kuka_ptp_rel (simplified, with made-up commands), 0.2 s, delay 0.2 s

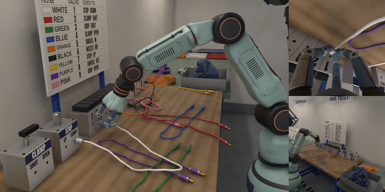R joints -20 15 91 -22 38 -56, 594 158 52, 45 -1 -89, 2 100 0, 5, tips 0 -22 145, 1 1 142, -7 1 146. Torso joints 73. Base. Camera 179 999 461, 28 -91 -30, -96 -29 -1

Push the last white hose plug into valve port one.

PTP_REL {A1 -0.07, A2 0.61, A3 -1.19, A4 0.45, A5 0.49, A6 -0.78}
GRIP(30.3)
